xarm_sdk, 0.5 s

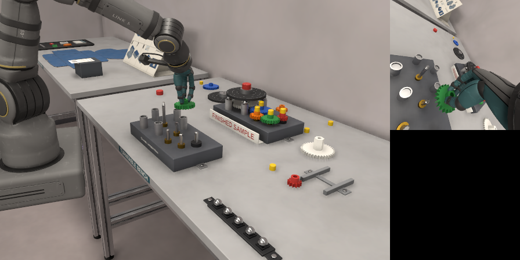R 466 40 149, 1 0 -100, 66 75 1, 11, tips 14 25 104, 20 48 106, 3 49 105. Base. Camera 205 -860 457, 28 87 -40, 95 -31 0
arm.set_servo_cartesian([466.2, 40.3, 149.1, 179.6, 0.1, 139.0])
arm.set_gripper_position(113)
arm.move_thumb(13.5, 25.4, 104.4)
arm.move_index(19.8, 48.4, 105.7)
arm.move_middle(3.4, 49.1, 105.2)
base.move(0.0, 0.0, 0.0)

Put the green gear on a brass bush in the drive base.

arm.set_servo_cartesian([434.2, -31.5, 120.4, 179.6, 0.2, 139.9])
arm.set_gripper_position(0)
arm.move_thumb(16.1, 45.2, 97.4)
arm.move_index(17.1, 32.7, 98.8)
arm.move_middle(3.9, 43.4, 102.5)
